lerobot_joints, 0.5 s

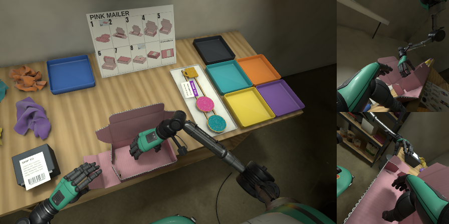R joints 40 23 -41 94 68 -80 -49, 454 -17 851, 0 2 -100, -1 100 2, 72, tips 15 3 125, 21 90 125, 4 91 125, -12 91 122, -28 93 108. L joints -3 14 18 92 114 -83 -93, 411 198 865, 36 -79 -50, -20 45 -87, 96, tips 15 12 123, 21 -106 124, 4 -106 125, -13 -107 122, -28 -103 103. Torso joints 273. Base. Camera 182 103 1654, 45 -29 -84, -35 -93 13
{"right_j1.pos": 39.7, "right_j2.pos": 23.5, "right_j3.pos": -40.6, "right_j4.pos": 94.1, "right_j5.pos": 68.5, "right_j6.pos": -79.8, "right_j7.pos": -48.8, "right_grip.pos": 75, "right_thumb_x.pos": 15.0, "right_thumb_y.pos": 3.3, "right_thumb_z.pos": 124.5, "right_index_x.pos": 21.2, "right_index_y.pos": 90.4, "right_index_z.pos": 125.2, "right_middle_x.pos": 4.1, "right_middle_y.pos": 90.6, "right_middle_z.pos": 125.0, "right_ring_x.pos": -12.1, "right_ring_y.pos": 91.0, "right_ring_z.pos": 121.5, "right_little_x.pos": -27.8, "right_little_y.pos": 92.7, "right_little_z.pos": 107.8, "left_j1.pos": -3.4, "left_j2.pos": 14.5, "left_j3.pos": 17.9, "left_j4.pos": 92.0, "left_j5.pos": 114.1, "left_j6.pos": -82.6, "left_j7.pos": -93.5, "left_grip.pos": 100, "left_thumb_x.pos": 15.0, "left_thumb_y.pos": 12.0, "left_thumb_z.pos": 123.0, "left_index_x.pos": 20.9, "left_index_y.pos": -105.5, "left_index_z.pos": 124.2, "left_middle_x.pos": 4.0, "left_middle_y.pos": -106.2, "left_middle_z.pos": 125.1, "left_ring_x.pos": -12.9, "left_ring_y.pos": -107.2, "left_ring_z.pos": 121.8, "left_little_x.pos": -27.8, "left_little_y.pos": -103.4, "left_little_z.pos": 102.8, "t1.pos": 273.0, "forward.pos": 0.0, "left.pos": 0.0, "turn_left.pos": 0.0}

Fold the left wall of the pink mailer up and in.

{"right_j1.pos": 36.7, "right_j2.pos": 24.4, "right_j3.pos": -40.9, "right_j4.pos": 90.4, "right_j5.pos": 68.5, "right_j6.pos": -76.3, "right_j7.pos": -54.1, "right_grip.pos": 75, "right_thumb_x.pos": 15.1, "right_thumb_y.pos": 3.0, "right_thumb_z.pos": 124.5, "right_index_x.pos": 21.3, "right_index_y.pos": 90.6, "right_index_z.pos": 125.1, "right_middle_x.pos": 4.2, "right_middle_y.pos": 90.5, "right_middle_z.pos": 125.0, "right_ring_x.pos": -12.0, "right_ring_y.pos": 91.2, "right_ring_z.pos": 121.5, "right_little_x.pos": -27.6, "right_little_y.pos": 92.3, "right_little_z.pos": 108.0, "left_j1.pos": -3.2, "left_j2.pos": 13.4, "left_j3.pos": 16.8, "left_j4.pos": 90.7, "left_j5.pos": 113.2, "left_j6.pos": -82.2, "left_j7.pos": -95.1, "left_grip.pos": 100, "left_thumb_x.pos": 15.3, "left_thumb_y.pos": 11.6, "left_thumb_z.pos": 123.4, "left_index_x.pos": 21.3, "left_index_y.pos": -105.3, "left_index_z.pos": 124.3, "left_middle_x.pos": 4.1, "left_middle_y.pos": -106.1, "left_middle_z.pos": 124.8, "left_ring_x.pos": -13.0, "left_ring_y.pos": -106.7, "left_ring_z.pos": 121.7, "left_little_x.pos": -28.0, "left_little_y.pos": -104.6, "left_little_z.pos": 101.7, "t1.pos": 273.0, "forward.pos": 0.0, "left.pos": -0.1, "turn_left.pos": 0.0}
